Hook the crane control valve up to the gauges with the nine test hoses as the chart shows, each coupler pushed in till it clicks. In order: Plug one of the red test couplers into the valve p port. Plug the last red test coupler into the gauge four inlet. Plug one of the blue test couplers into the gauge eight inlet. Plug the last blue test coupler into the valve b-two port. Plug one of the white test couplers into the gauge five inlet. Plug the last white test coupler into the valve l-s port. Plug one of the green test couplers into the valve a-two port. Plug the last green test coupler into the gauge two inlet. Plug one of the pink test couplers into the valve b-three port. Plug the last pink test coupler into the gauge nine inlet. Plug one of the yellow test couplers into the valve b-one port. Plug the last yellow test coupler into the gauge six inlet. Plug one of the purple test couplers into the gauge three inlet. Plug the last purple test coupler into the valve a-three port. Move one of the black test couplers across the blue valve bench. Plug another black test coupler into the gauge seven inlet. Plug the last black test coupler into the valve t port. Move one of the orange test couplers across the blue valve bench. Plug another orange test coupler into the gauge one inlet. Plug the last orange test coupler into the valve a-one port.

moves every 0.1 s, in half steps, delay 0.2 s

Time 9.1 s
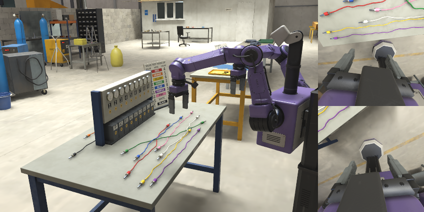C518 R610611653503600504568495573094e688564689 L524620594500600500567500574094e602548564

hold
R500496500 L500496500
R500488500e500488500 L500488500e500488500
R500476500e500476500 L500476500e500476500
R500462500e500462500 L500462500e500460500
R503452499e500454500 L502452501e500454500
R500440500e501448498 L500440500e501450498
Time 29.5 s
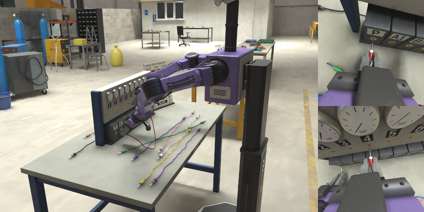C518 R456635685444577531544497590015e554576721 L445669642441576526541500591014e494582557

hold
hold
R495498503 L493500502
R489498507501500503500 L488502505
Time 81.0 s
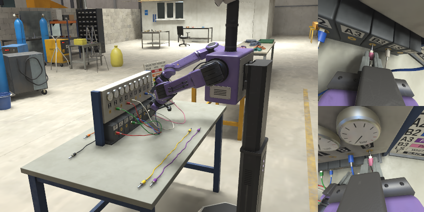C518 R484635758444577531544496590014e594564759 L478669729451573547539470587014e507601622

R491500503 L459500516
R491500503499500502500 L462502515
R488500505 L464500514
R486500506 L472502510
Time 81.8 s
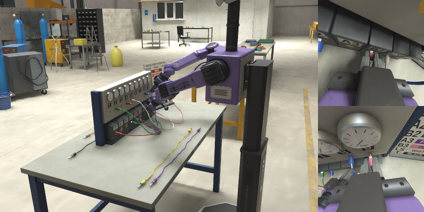C518 R482634759444577530544497590014e593564758 L474669731452574546539470587014e510600625

R465502516 L493502502
R473502512 L494502500
hold
hold
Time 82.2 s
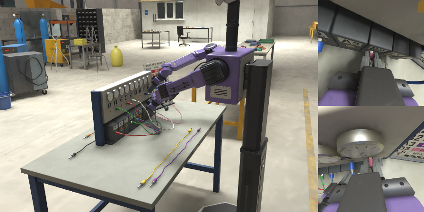C518 R479635760444578530544497590015e590566757 L474669731451573547539470587014e510601625

R487500506 L496502501
R493500502
R498500499 L499502497
R503500499 L501502496
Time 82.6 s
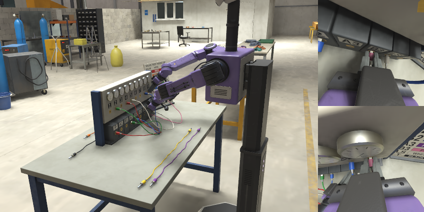C518 R479635760444577530544497590014e590566757 L474669731450573547539470587014e510601624

hold
hold
R501500496
R503500499 L501502496
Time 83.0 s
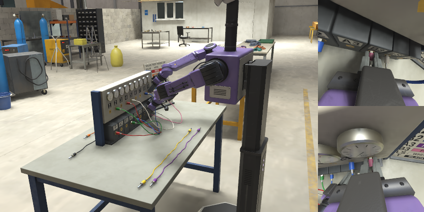C518 R479635760443576530544497590014e591565757 L474669731450573547539470587014e509601624

hold
hold
R503500499501500498514 L501502496498500499514
hold
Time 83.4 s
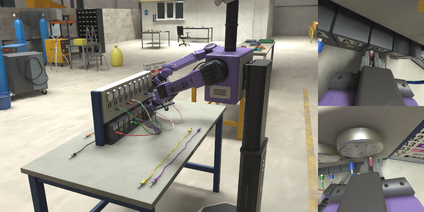C518 R479635760443576530544497590014e591565758 L474669731450573547539470587015e509601624

hold
R499498497
hold
R508490494 L506490494
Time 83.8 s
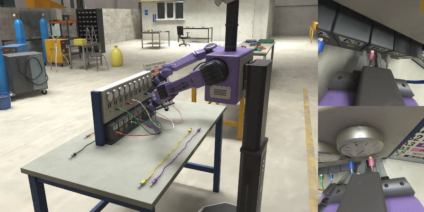C518 R479635760443577531544496590028e591565757 L474669731450573547539471587029e509601624

R525476489 L519472481
R547456479500502500500 L534444467500498500500
R566442473500504500500 L546414456
R572448471500506500500 L544386453497494501500e449438456
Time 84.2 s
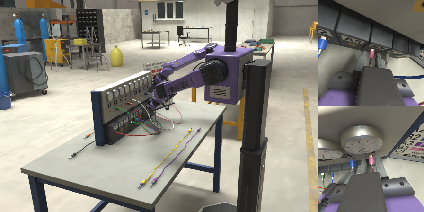C518 R481633759444577531544496590028e593564758 L475668730451573547539471587029e508600622

R568472478500510500514 L535366457495490503514e457426469
R562496478498516499500 L524362451491484501500
R560508471498522499500 L516370436489480501500
R558514458499528497500 L510402402489474501500
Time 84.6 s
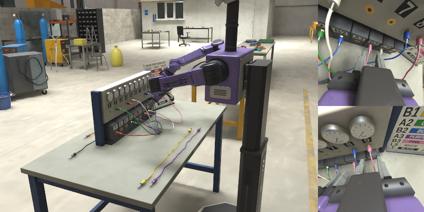C518 R494624754445576533548497588042e603559761 L483646721448573544536472589042e498590614

R553518439499532496500e482498496 L505446367490468499500e468440435
R546520429499536496500 L502488345490464499500e473462422
R542524423497536495500 L498514337490462497500e478478417
R538526426497538497500 L497524339490462497500e482484412
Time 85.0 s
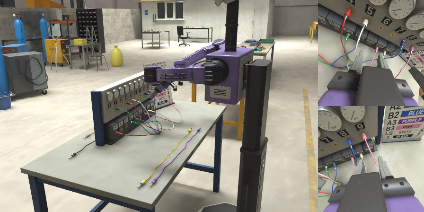C518 R504627747452577541562497578042e605559761 L484630702442575531521477595043e492575606

R538524428497536497500 L496526341491462495500e487484410
R538524426497536497500 L499526340491464495500e493490403
R538522426497536497500 L498524337493462496500e499490399
R538524426497538497500 L498524336493462496500e507496395
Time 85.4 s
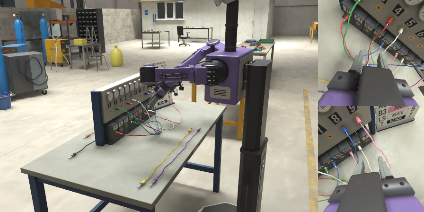C518 R511631734464579550579497562042e595558758 L483634673438577514499481598043e489572590

R537524426497536497500 L496524337493462496500e514496391
R536524428497536497500 L495526339494462494500e524500386
R537524426497536497500 L492530342494462494500e534504387
R538526426496538499500 L487534345494462494500e544508382
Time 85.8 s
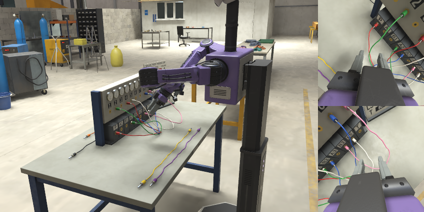C518 R518635721477580555591497542042e583558752 L482638643439579497476485596043e490571571

R539526424496538499500 L478538348494462494500e555510381
R538526426494538498500 L474538347494462492500e569514384
R538526428494536498500 L477538343494462492500
R534528433494536498500 L484536341496462492500
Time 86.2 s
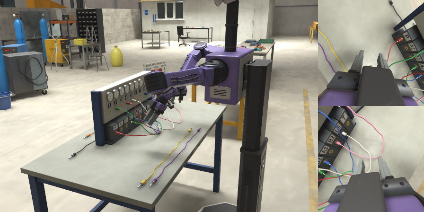C518 R526640707491582557598497520042e571562744 L479645615445581482454489588043e497572549

R535532436496536499500 L491534344497464495500
R535538438496536501500 L502534345497464495500
R534544440496536501500 L514536347498464493500
R532554439496536501500 L520540347498462493500
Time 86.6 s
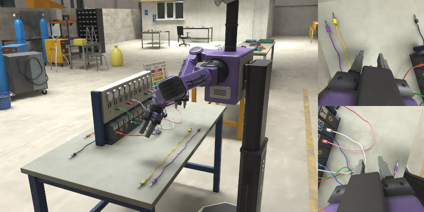C518 R532646695505583555600496497042e563568736 L476651586455583469435493576043e513574528

R533562437494538500500 L523546350499462491500
R532568439493538502500 L516554358501462492500
R531568443493538502500 L509562368500462494500
R525560454496532501500 L501558393501468496500
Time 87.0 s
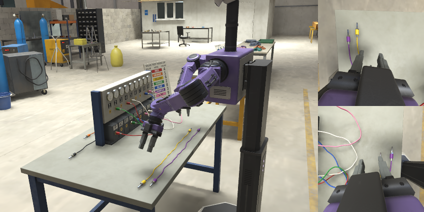C518 R539656684517585550596496473042e559580729 L479659557468585459419497558043e534575516

R517546468496524501500 L499546420501476496500
R509528480497514501500 L496526453501486498500
R505514491 L499512479
L501502496500498500500
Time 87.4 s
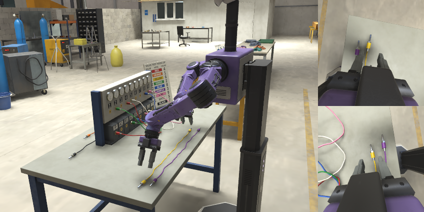C518 R543665677525586544590496457042e559592723 L480669540478586455410499543043e542575513

hold
hold
hold
hold
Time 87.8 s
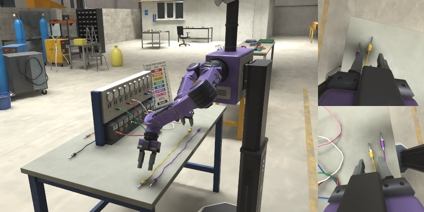C518 R544667675526587543589496454042e559593723 L480670537480587454409500540043e542576513

hold
hold
L501498503
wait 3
R505514510507496498491 L497514489493502502491
R508528521514492494500 L495528477486506506500
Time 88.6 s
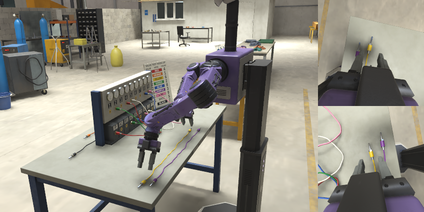C518 R544667675526587543589496454042e559593723 L480670537479586454409500541043e542575513

R513546531522488490500 L492546466478510510500
R515554532525488489500 L491554463475512511500
R513554525520490492500e498528472 L492554472482508509500
R508544515e504528482 L496544486490506505500
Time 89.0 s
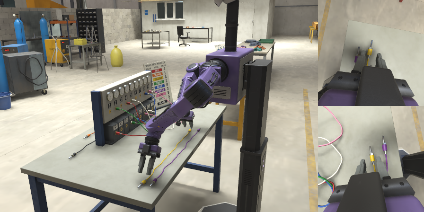C518 R545672679527581552591496458033e558594720 L479675533474581447410500544034e538576514

R503528505 L499526496
R501512503
hold
hold
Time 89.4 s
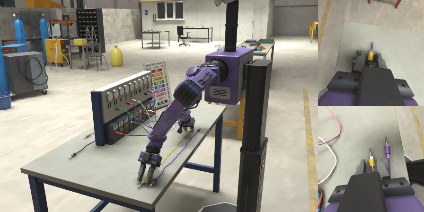C518 R546679682528577558592496461033e558598716 L478682530470576443412500547034e529576518

hold
R500500500500500500467 L499500502500500500467
hold
hold
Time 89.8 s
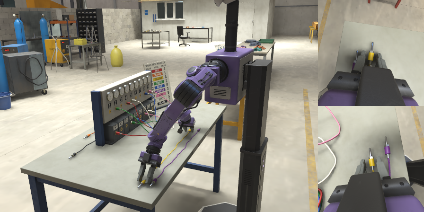C518 R546680682527577558592496461033e558599716 L478683530470576443412500547034e529576518

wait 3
R499478497500494500500 L503478505500504500500
R495452496500488500500 L502454513500510500500
R479422501500478500500 L496424539500520500500
R463406511500472500500 L485406565500530500500
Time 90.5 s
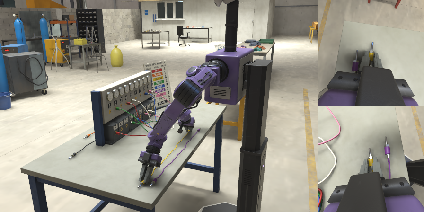C518 R546679682527577558592496462015e558598716 L478682530470576443412500548015e529576518

R441402525500464500500 L471402596500536500500
R428408536500462500500 L459406613499540502500
R418414541502460501500 L451412625499542502500
R416418540502460501500 L452412630500542500500
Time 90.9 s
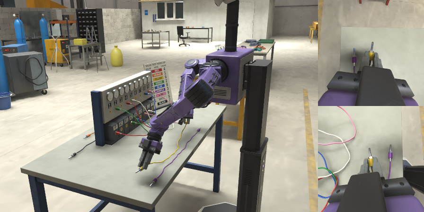C518 R540663683516577562598497478015e554584718 L476667541461577449421500561015e539575514

R416418540502458501500e511426525 L455414628500542500500
R418418541500458500500e520434536 L459416628500542500500
R420422539500458500500 L465424629500542500500
R424432541500458500500 L469432637500542500500
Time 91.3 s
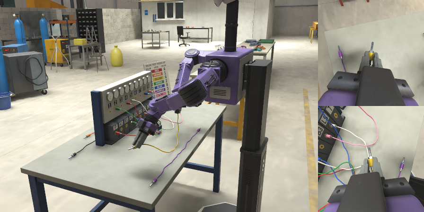C518 R527650689502577564600497500015e555569723 L468653561450577459437500577015e532575516

R428446536502458501500 L477446644500542500500
R432454535502458501500 L483456650500544500500
R438466530500458500500 L493468653500544500500e412488577
R443474532499458502500 L498476657502542501500e415490586
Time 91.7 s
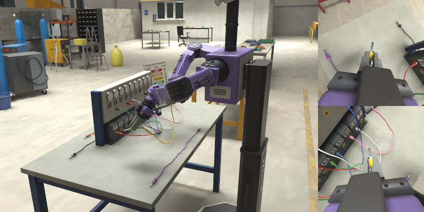C518 R510635697483577562595496530015e559559729 L461638589441576475462501593015e518573524

R446480531499458502500 L504482659502542501500e423492595
R446480531499458502500 L503482661502542501500e430490599
R447484529500458500500 L504484659503542499500e441492605
R447484529500458500500 L504484659503542499500e450496604
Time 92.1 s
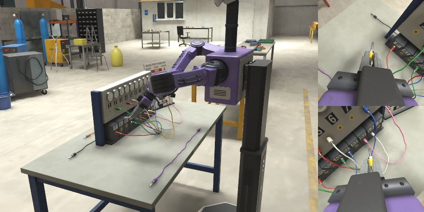C518 R499630702467577555584497554015e564556735 L461633618436576492488501599015e503570540

R446484531500458500500 L502484658503542499500e459496602
R444484530499460502500 L501492654502542501500e468504601
R443494528499462502500e519512521 L498532632502540501500e477524585
R445504522499466502500e513524517 L495578601502534501500e487548565
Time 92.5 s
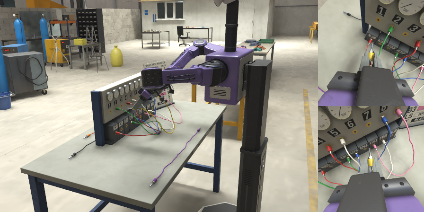C518 R489627707454577545567496574015e570557742 L462630648436577508514501599015e492569559

R450514513500474500500e504528508 L490618558502526501500e497562541
R456524507500482500500 L486640525503518499500e503572524
R458530507500488500500 L483646507501512498500e507574517
R459532510 L480638502500508500500e509568518
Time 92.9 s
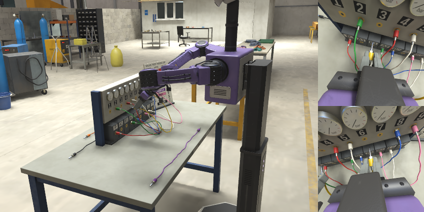C518 R480627711446577535551497586015e573560745 L462637667439576521533501594015e489575573

R465530512 L482610505e510558522
R473522512 L484578503502502501500
R485512508 L491542501
R495504503 L495518496
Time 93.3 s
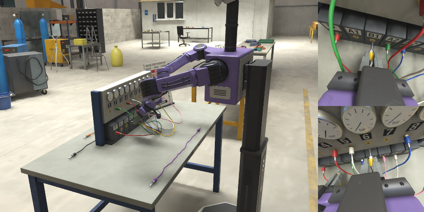C518 R471633713444577531545496589015e570565743 L459664670441577525540501592015e491587578

hold
hold
hold
hold
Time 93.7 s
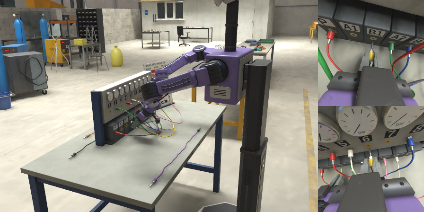C518 R469634714444577531545497589015e569567743 L457670671441576526541500591015e491590579

R493500502500498500500 L493500502
R488498505 L488500505
R483498507 L483500507
R483500507 L483500507
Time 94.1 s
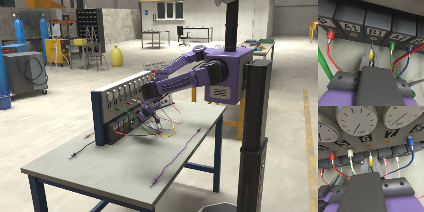C518 R469634714444577531545497589015e569567743 L457670671441576526540500591015e491590579

R483500507 L483500507
R486500506 L485498508
R490500505 L488500505
hold
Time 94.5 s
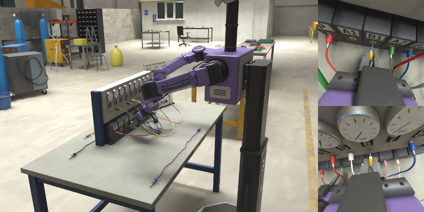C518 R466634715444577531544497590015e568567741 L454670672441576527541500591015e491590580

hold
hold
R497500501 L486500506
R497500503 L471500512
R495500503 L463500516
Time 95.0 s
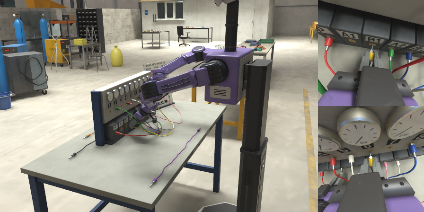C518 R464634716443577531544497590015e567568741 L453670673441576527541500591015e491590581

R492500504 L463500516
R490500505 L466500514
R486500506 L469500511
R480500508 L479500508
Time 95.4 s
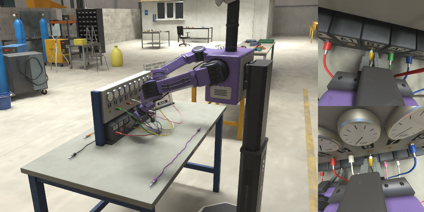C518 R464634716444577531544497590015e567568741 L450670674442577526541500591015e491590583

R473502512
R468502515 L486500504501500504500
R465502516 L491500503
R468502515 L493500502
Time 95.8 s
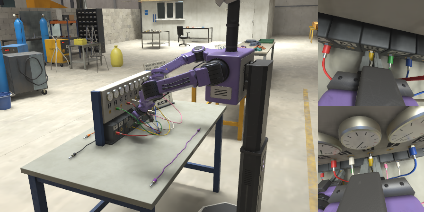C518 R463634716444577531544497590015e566568740 L448670675442578526541500591015e491590584

R473502512 L495500503
hold
L495500503
R489500507 L497500501
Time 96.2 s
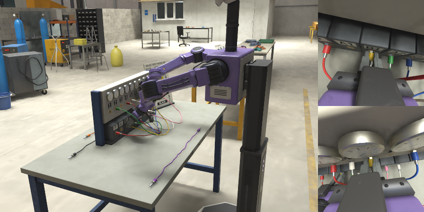C518 R460634718445578530544496590015e565569738 L448670675441577526541500591015e491590584

R497500503
R502500501 L500500500
R504500499 L503500499
R507500498 L503500497
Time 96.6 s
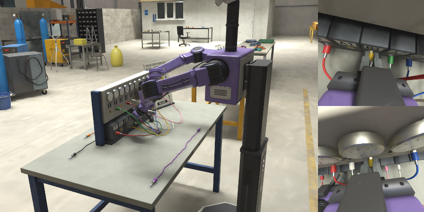C518 R459634718445577530544496590015e565569738 L448670675441577526541500591015e491590584

hold
R505500497
hold
hold
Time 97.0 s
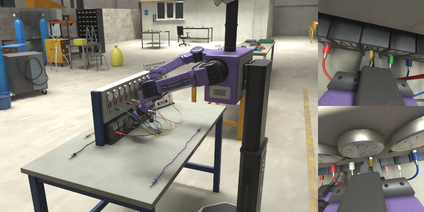C518 R460634718443576531544497590015e565568739 L448670675441576526541500591015e491590583

R505500497498500499514 L503500497500500500515
L503500497500500500514e501506496
R504498499500500500500 Le501504496
hold
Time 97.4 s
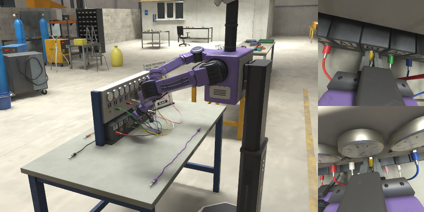C518 R460634718443576531544497590029e566568739 L448670675441576526541500591015e491590583

hold
hold
R508494496 L507492498
R522480490 L521476492
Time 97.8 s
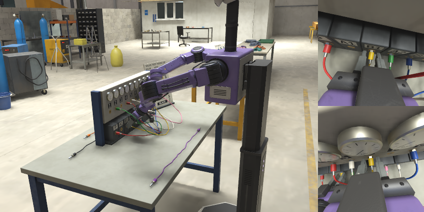C518 R460634718443576531544497590029e566568739 L449670675441576527541500591029e491590583

R542460482 L537446483500498500500
R562444476500502500500e531462527 L552414475e493456456
R572450473500506500500 L556386476500494500500e493444458
R570470478500510500500 L548366482498492499500e493436468
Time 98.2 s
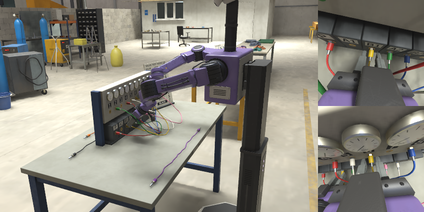C518 R463631716443576530544497590029e568565741 L451666673441576526541500591029e491588580

R567492480501516498514 L537360476498486499514
R574508478499522497500 L534368459499478497500
R586518469497532495500 L537402424499468496500
R597524460497540495500 L541450385497458495500
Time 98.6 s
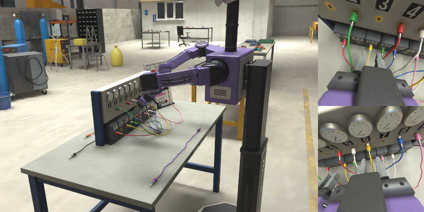C518 R476624712444576534549497587030e573560745 L460643669440576524537500593040e489576574

R599530454497546495500e474492475 L543494359497452495500e520488425
R597532453497548495500e468498469 L543520348497450495500
R594534455497550495500e465504466 L537532346498450493500
R596536455496552494500e464508463 L530540348498450493500
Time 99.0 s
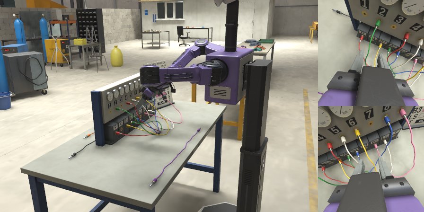C518 R490628707453578542564497577043e571557743 L466631655438577512519500598043e491568563

R601536455496554494500e464516463 L521546349500448494500
R604536452495554496500 L512554351500446494500
R602536451495552496500 L506558351500446494500
R597534453495550496500 L506558351500448494500
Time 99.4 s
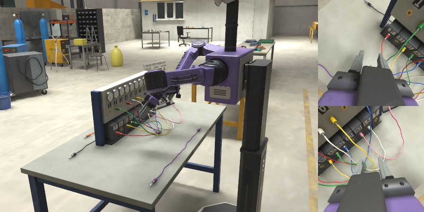C518 R508634700470580552584497554043e565558737 L472637627440580493488500599043e498570546

R591534458495548496500 L510554350499452496500
R586534462494546498500 L519550351501454496500
R581538465496544499500 L529548352501456496500
R578544466494544498500 L538548355501456496500
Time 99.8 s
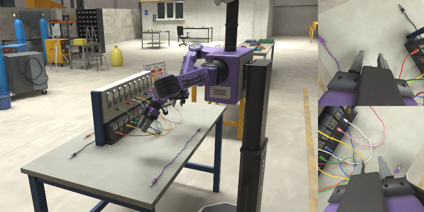C518 R528641691491582556598497521043e560563732 L473648595450582474454500589043e511573531

R576552468494544498500e497576491 L547550360501458496500
R571562468494544500500 L559552363503456497500e606496452
R569572470494544500500 L568550373503456497500
R566580471494544500500 L573546383503456497500
